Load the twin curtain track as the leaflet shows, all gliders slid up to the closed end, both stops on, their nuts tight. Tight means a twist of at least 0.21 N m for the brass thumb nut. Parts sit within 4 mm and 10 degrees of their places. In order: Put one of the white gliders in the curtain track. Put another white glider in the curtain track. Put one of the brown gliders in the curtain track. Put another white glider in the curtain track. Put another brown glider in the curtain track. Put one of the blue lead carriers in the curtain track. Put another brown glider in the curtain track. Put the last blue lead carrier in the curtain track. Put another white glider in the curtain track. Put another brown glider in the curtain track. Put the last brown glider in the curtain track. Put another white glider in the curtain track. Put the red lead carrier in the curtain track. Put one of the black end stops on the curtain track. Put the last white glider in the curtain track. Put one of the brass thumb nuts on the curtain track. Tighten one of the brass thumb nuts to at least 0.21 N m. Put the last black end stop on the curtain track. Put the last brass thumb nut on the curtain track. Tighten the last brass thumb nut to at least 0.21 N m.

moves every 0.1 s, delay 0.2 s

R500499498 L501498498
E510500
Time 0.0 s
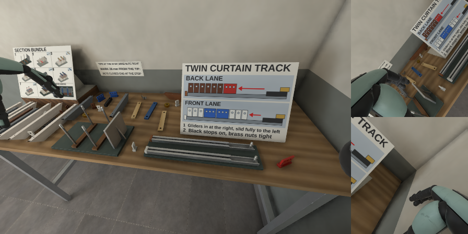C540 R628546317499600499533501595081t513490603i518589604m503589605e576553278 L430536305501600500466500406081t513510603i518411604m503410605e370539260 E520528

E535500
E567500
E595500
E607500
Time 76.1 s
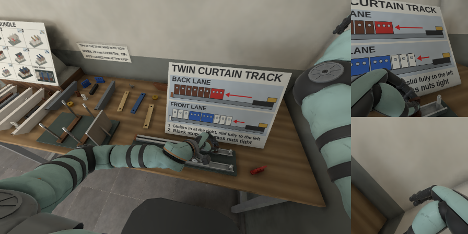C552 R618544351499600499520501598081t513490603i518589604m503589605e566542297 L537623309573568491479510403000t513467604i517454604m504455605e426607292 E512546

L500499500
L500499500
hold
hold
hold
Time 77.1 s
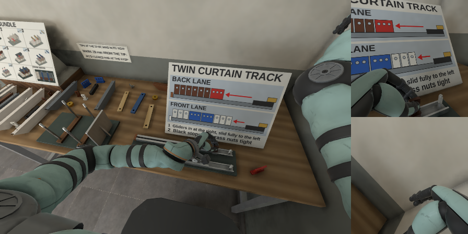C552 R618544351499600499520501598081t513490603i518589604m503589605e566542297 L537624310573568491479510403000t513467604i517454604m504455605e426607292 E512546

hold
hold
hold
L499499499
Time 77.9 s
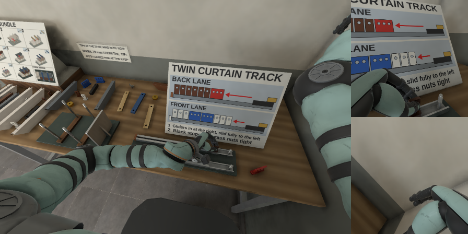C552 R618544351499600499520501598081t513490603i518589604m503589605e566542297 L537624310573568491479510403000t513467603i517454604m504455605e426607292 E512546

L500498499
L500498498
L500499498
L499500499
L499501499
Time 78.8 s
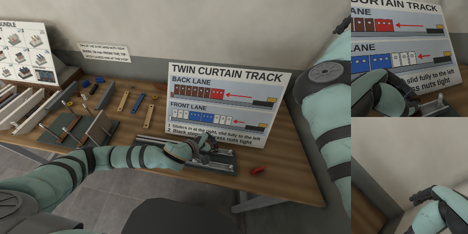C552 R618544351499600499520501598081t513490603i518589604m503589605e566542297 L537625310573568491479510403000t514467603i517453605m504455605e426607291 E512546

hold
L499499499
hold
hold
L500498499t499496499
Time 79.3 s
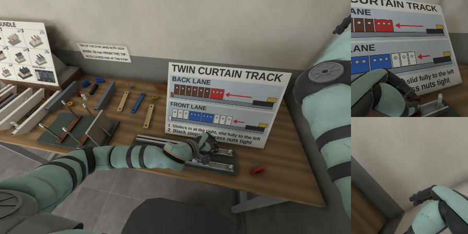C552 R618544351499600499520501598081t513490603i518589604m503589605e566542297 L537624309573568491479510403000t514467603i517454605m504455605e426607291 E512546

L500497499
L500497500498501500500
L500498501494501500500
L500498502491501500500
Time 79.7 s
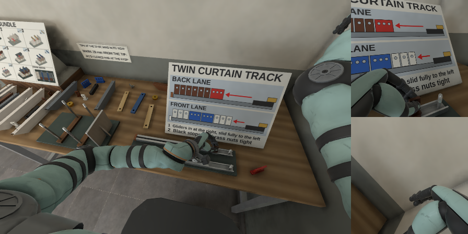C552 R618544351499600499520501598081t513490603i518589604m503589605e566542297 L537624309573568491479510403000t513467603i517454604m504455605e426607292 E512546

L500498503490501501500
L500499502493500501500
L500500501497500501500
L499501500
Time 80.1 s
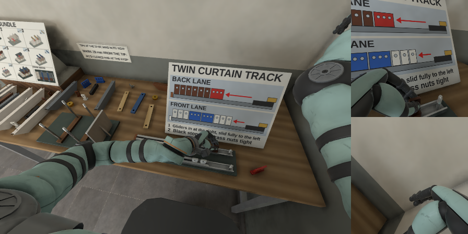C552 R618544351499600499520501598081t513490603i518589604m503589605e566542297 L537624310572566481477497403000t513467603i517454604m504455605e426604295 E512546

L499500500
L500499500
L500499501
L500499500502500499500
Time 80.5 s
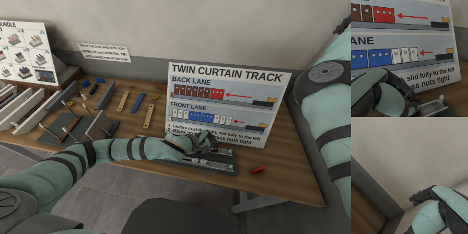C552 R618544351499600499520501598081t513490603i518589604m503589605e566542297 L537625311572567480477495403000t513467603i517454604m504455605e426604295 E512546

L499500498505500499500
L499501497507500499500
L499501496509500498500
L499501496509500498500e497506492
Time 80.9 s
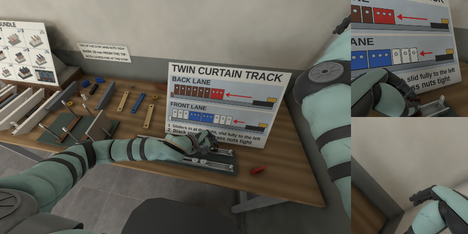C552 R618544351499600499520501598081t513490603i518589604m503589605e566542297 L537625311572567483477500403000t513468603i517454604m504455605e426605293 E512546

L499501496509500498500
L499501496506500499500
L499500497503500499500
hold
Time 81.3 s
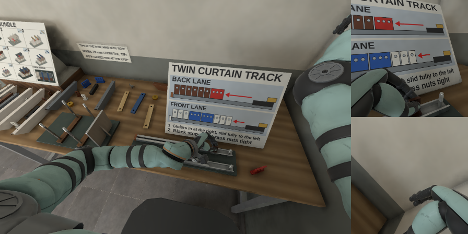C552 R618544351499600499520501598081t513490603i518589604m503589605e566542297 L537626310574566492477513403000t513468603i517454604m504455605e425608290 E512546

hold
hold
L499499500
L498499500
L496499500
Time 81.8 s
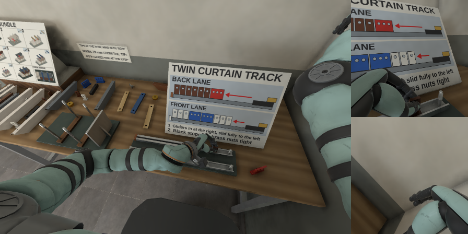C552 R618544351499600499520501598081t513490603i518589604m503589605e566542297 L537626310575566493478515404000t513467603i517454604m504455605e424609289 E512546

L494499500
L494498500
L494498500
L494499500
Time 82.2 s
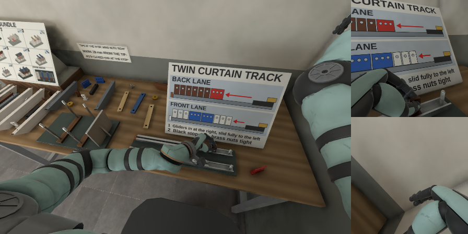C552 R618544351499600499520501598081t513490603i518589604m503589605e566542297 L535626310575566493478515404000t513467603i517454604m504455605e423608289 E512546

L494499500
L494499501
L494499500e495495504
L494499500
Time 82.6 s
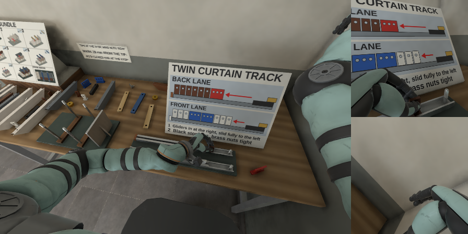C552 R618544351499600499520501598081t513490603i518589604m503589605e566542297 L533626310575566493478515404000t513467603i517454604m504455605e420608289 E512546

L494498501
L494498500
L494499500
L495499500
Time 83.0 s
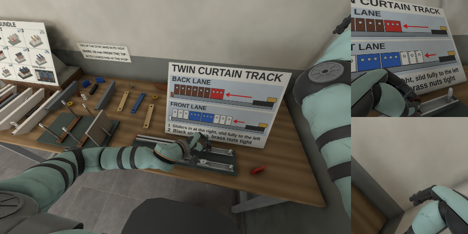C552 R618544351499600499520501598081t513490603i518589604m503589605e566542297 L530626311575566493478515404000t513467603i517454604m504455605e417606289 E512546

L495499500
L494499501
L494499501
hold
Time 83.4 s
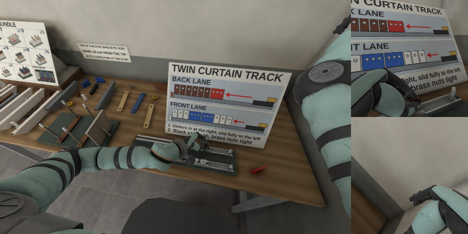C552 R618544351499600499520501598081t513490603i518589604m503589605e566542297 L528626311575566493478515404000t513467603i517454604m504455605e415605289 E512546

hold
Lt498496499
Lt499498500i500502500m500501500
Lt500501500i500499500m500499500
hold
Lt500502500i500498500m500498500
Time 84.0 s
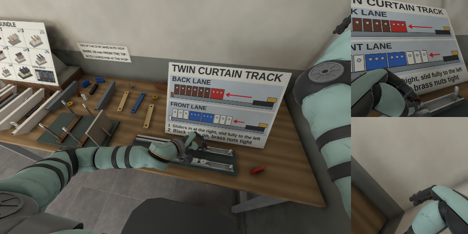C552 R618544351499600499520501598081t513490603i518589604m503589605e566542297 L527626312575566493478515404001t513468604i517453605m504454605e414605289 E512546

Lt500502500m500498500
Li500499500
hold
Lm500499500
L500496499t500501500i500499500m500497500
L500492499i500498500
L499486499t500502500
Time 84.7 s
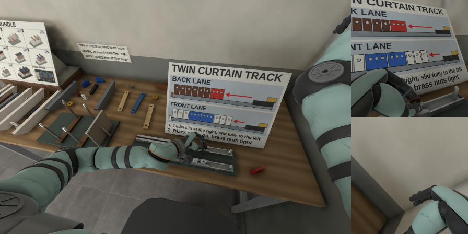C552 R618544351499600499520501598081t513490603i518589604m503589605e566542297 L527626312575566493478515404006t513470604i517451605m504451605e414605289 E512546

L499482499
L500485499t500501501i500499501
L500492499
hold
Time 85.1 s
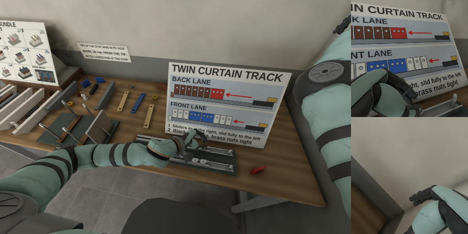C552 R618544351499600499520501598081t513490603i518589604m503589605e566542297 L527621312575566493478515404010t513472604i517450605m504449605e414603290 E512546

hold
L497498500
L486491506501501499500e485486505
L474484512501502499500
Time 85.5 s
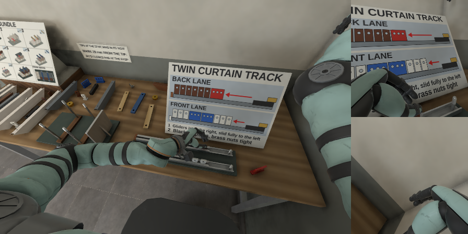C552 R618544351499600499520501598081t513490603i518589604m503589605e566542297 L526619312575566493478515404010t513472605i517449606m504449605e414603291 E512546

L465481515502502498500
L459480518502503497500
L458480518502503497500e459457496
L459480518502503497500
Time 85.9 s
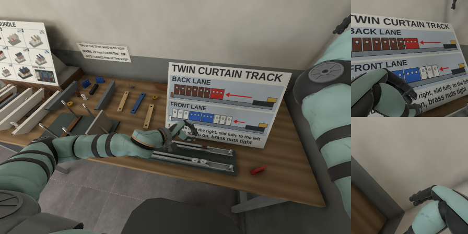C552 R618544351499600499520501598081t513490603i518589604m503589605e566542296 L512612319576564492475518405010t513472605i517449606m504449605e398590291 E512546

L461480520502503497500
L462482522502503498500
L466486529502502498500
L471491536502502498500
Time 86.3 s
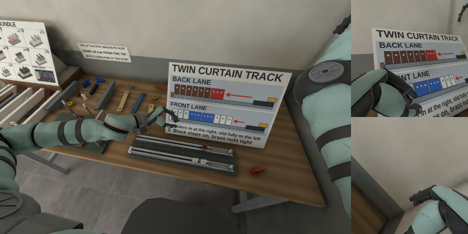C552 R618544351499600499520501598081t513490603i518589604m503589605e567542297 L497605326578562490472521406010t513472605i517449606m504449605e386575288 E512546

L474493539502502498500
L474493540501502498500
L474493539501501499500
L475493539502501499500
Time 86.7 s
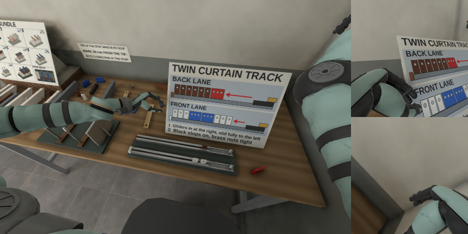C552 R618544351499600499520501598081t513490603i518589604m503589605e567542297 L484601343580559489469525408010t513472605i517449606m504449605e382561288 E512546

L480495539502502499500
L488498540501501499500e517499520
L503505540
L516512540
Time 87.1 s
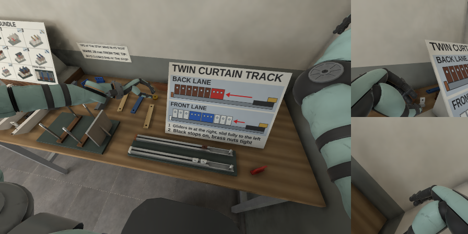C552 R618544351499600499520501598081t513490603i518589604m503589605e567542297 L474599361581558488467527410010t513472605i517449606m504449605e385550294 E512546

L523515540
L525516538
L526516533501499500500
L528515527
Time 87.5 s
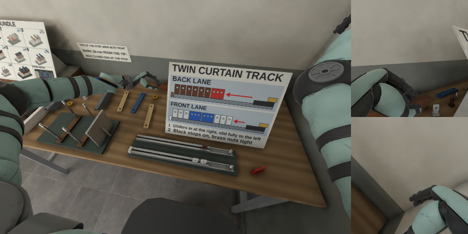C552 R618544350499600499520501598081t513490603i518589604m503589605e567542296 L480605379581557487467527410010t513472605i517449606m504449605e398555305 E512546

L531515516
L534516506
L535515502
L533514501
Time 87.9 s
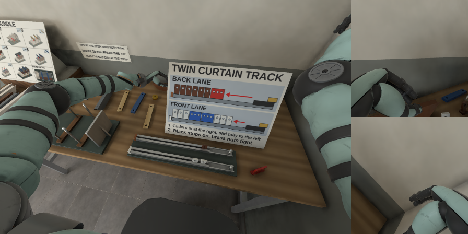C552 R618544350499600499520501598081t513490603i518589604m503589605e566542296 L494613389581557488467528410010t513472605i517449606m504449605e419565315 E512546

L521508499
L508502498
hold
hold
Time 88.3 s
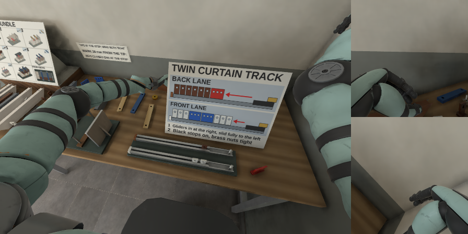C552 R618544350499600499520501598081t513490603i518589604m503589605e566542296 L503617390581557488467528410010t513472605i517449606m504449605e427569316 E512546

hold
hold
L511504496
L521509493
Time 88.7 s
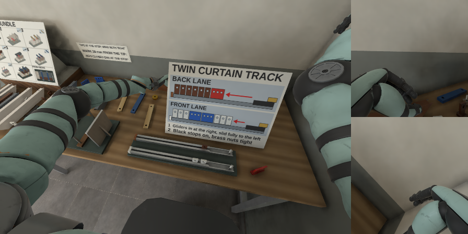C552 R618544350499600499520501598081t513490603i518589604m503589605e566542296 L503617390581557489468528410010t513472605i517449606m504449605e427569316 E512546

L520508492
L513505493
L506502496
L502500497
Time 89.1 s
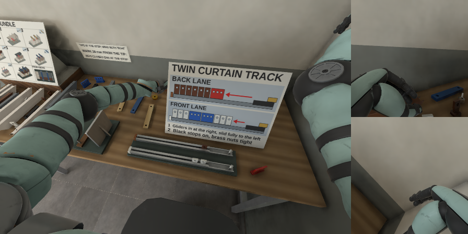C552 R618544350499600499520501598081t513490603i518589604m503589605e566542296 L510621388581558489468528410010t513472605i517449606m504449605e431572316 E512546

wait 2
Lt500502500i500499500m500498500
L500499498
L501501498
L502502497
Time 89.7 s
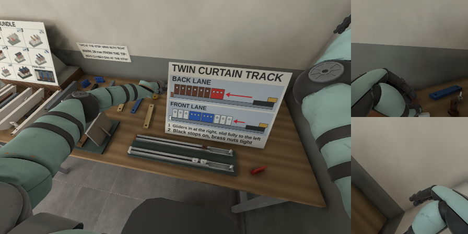C552 R618544350499600499520501598081t513490603i518589604m503589605e566542296 L511622388581558489468528410012t513473605i517449606m504448605e432573316 E512546

L503502497
L503503497
L503503496
L503502496
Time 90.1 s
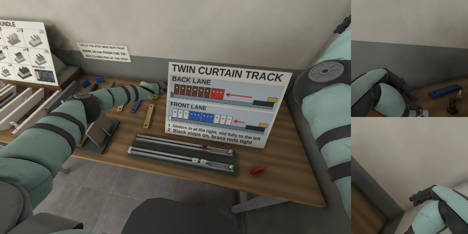C552 R618544350499600499520501598081t513490603i518589604m503589605e566542296 L512623387581557489468528409014t513474605i517448606m504447605e433574315 E512546

L502502497
L502503497
L502504496
L502504496
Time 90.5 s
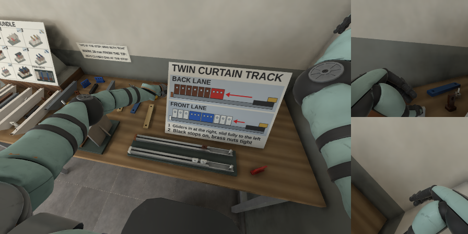C552 R618544350499600499520501598081t513490603i518589604m503589605e566542296 L513625387581557489468528410014t513474605i517448606m504447605e434576315 E512546

L502503497
L502503497
L502503497
L502502497
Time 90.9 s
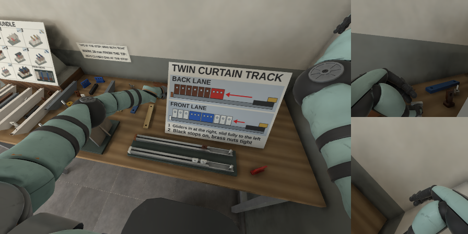C552 R618544350499600499520501598081t513490603i518589604m503589605e566542296 L514628386581557489468528410014t513474605i517448606m504447605e436578314 E512546

L501501497
hold
L500498498
hold
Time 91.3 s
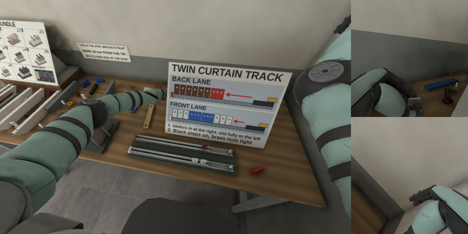C552 R618544350499600499520501598081t513490603i518589604m503589605e566542296 L515629385581558489468528410014t513474605i517448606m504447605e436579314 E512546

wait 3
L500497498
hold
hold
Lt500497500i500503500m500501500
Lt500494500i500505500m500505500
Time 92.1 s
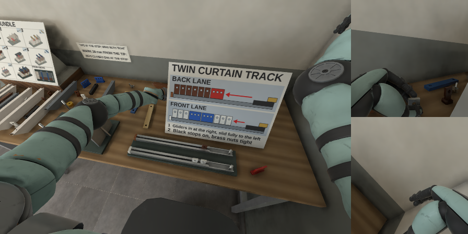C552 R618544350499600499520501598081t513490603i518589604m503589605e566542296 L515629385581558489468528410014t513474605i517448606m504447605e436578314 E512546

hold
Lm500505500
Lt500495498i500505498m500501499
Lt501492497i500507498m500501499
Lt500494498i500505498m500500499
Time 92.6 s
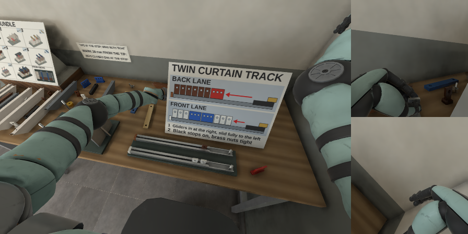C552 R618544350499600499520501598081t513490603i518589604m503589605e566542296 L515629385581558489468528410005t513469605i517452606m504452605e436578314 E512546

Lt501493498i500505498
hold
Lt501494498
L499496498t501496499i499504499
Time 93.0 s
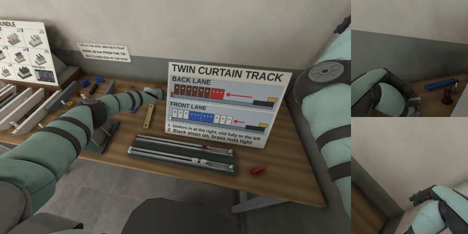C552 R618544350499600499520501598081t513490603i518589604m503589605e566542296 L515629385581558489468528410002t513467604i518454605m504452604e436578314 E512546

L497493498
L494488499
L489484500t501497499i500503499
L482481501
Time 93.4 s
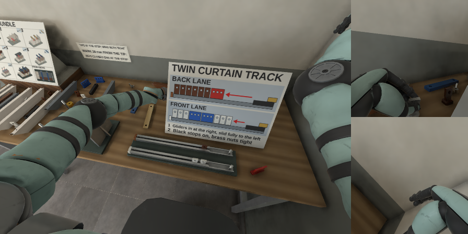C552 R618544350499600499520501598081t513490603i518589604m503589605e566542296 L515628385581558489468528409002t512468604i517454605m504452604e435578314 E512546

L474479503500500499500
L468479503
L465479501500500500500
L462478498
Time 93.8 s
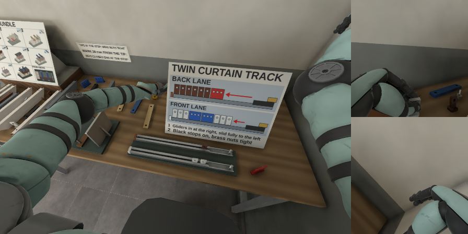C552 R618544350499600499520501598081t513490603i518589604m503589605e566542296 L507621387581557489468528409002t512468604i518454605m504452604e427572315 E512546

L460477494t502495499
L464478484t502495498i500504498
L469479474t502494498
L474480466t501493498i499505498m500501500
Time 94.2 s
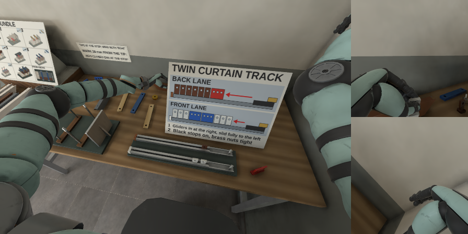C552 R618544350499600499520501598081t513490603i518589604m503589605e566542296 L489611386581557490469528409002t513468604i518454605m504452604e409562311 E512546

L478481460
L481483458i499506498
L485484457
L496489456497500500500
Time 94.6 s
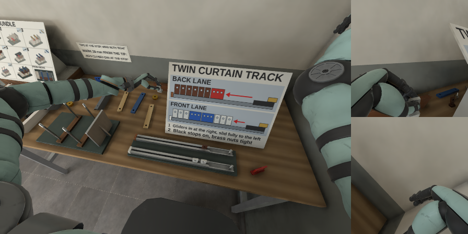C552 R618544350499600499520501598081t513490603i518589604m503589605e567542296 L478603371581558490469528409001t513467604i517453605m504452605e391555299 E512546

L507495455494498501500
L515499455492497502500
L519500454492497502500
L519500454492497502500t502495498i500505498
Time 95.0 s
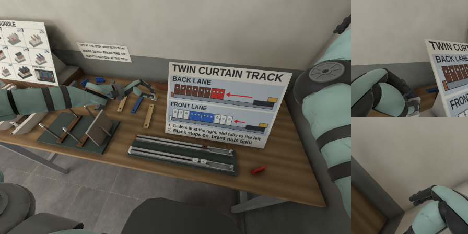C552 R618544351499600499520501598081t513490603i518589604m503589605e567542296 L476600355581558490471524407001t513467604i517454605m504452605e384552292 E512546

L519500455493497502500
L522501457493497502500i500505499
L526503459493497502500t501494498m500501499
L530505462494498502500i500505498m500501500e511525509
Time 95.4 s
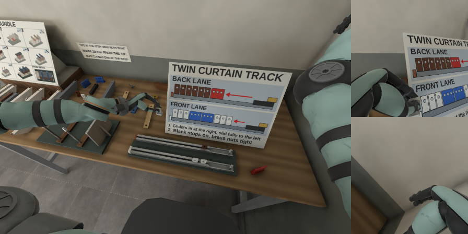C552 R618544351499600499520501598081t513490603i518589604m503589605e567542296 L484600335579559487476512404001t513467604i517454605m504452604e380556286 E512546

L532506465495498501500i500506498
L534507465495498501500i500504498e523535516
L534508465495497502500t501496499
L535508467495497502500i499503499
